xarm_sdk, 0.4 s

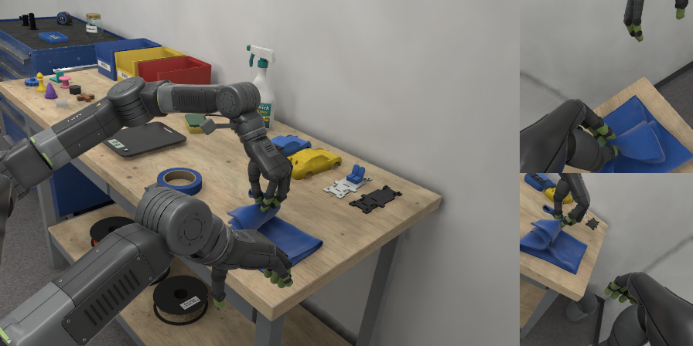R 636 -86 105, 11 9 -99, 78 61 14, 80, tips 15 -1 124, 21 94 126, 4 94 125, -13 95 121, -28 96 107. L 660 184 90, 0 0 -100, -77 64 0, 3, tips 15 -34 125, 22 -52 126, 4 -53 125, -13 -47 122, -27 -49 109. Camera 632 -619 595, 1 88 -47, 100 3 8
right.set_servo_cartesian([635.8, -85.7, 105.4, 172.1, -0.1, 128.1])
right.set_gripper_position(707)
right.move_thumb(14.9, -1.0, 124.1)
right.move_index(21.2, 93.9, 125.5)
right.move_middle(4.2, 93.9, 125.1)
right.move_ring(-12.7, 94.9, 121.5)
right.move_little(-28.1, 95.8, 106.7)
left.set_servo_cartesian([659.6, 183.7, 90.0, 179.9, 0.1, -130.0])
left.set_gripper_position(28)
left.move_thumb(15.0, -34.1, 125.1)
left.move_index(21.6, -52.0, 126.1)
left.move_middle(4.5, -52.5, 125.5)
left.move_ring(-12.8, -47.4, 121.5)
left.move_little(-27.1, -48.9, 109.5)

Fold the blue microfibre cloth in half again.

right.set_servo_cartesian([636.1, -85.8, 105.2, 172.1, -0.1, 128.1])
right.set_gripper_position(702)
right.move_thumb(14.9, -0.9, 124.1)
right.move_index(21.1, 93.8, 125.5)
right.move_middle(4.2, 94.1, 125.1)
right.move_ring(-12.6, 94.4, 121.4)
right.move_little(-27.9, 96.1, 107.0)
left.set_servo_cartesian([675.5, 172.5, 74.2, 181.4, 0.3, -129.2])
left.set_gripper_position(0)
left.move_thumb(19.8, -73.1, 106.0)
left.move_index(18.8, -30.6, 116.0)
left.move_middle(4.9, -41.9, 120.1)
left.move_ring(-12.6, -47.8, 121.2)
left.move_little(-27.0, -48.8, 109.5)
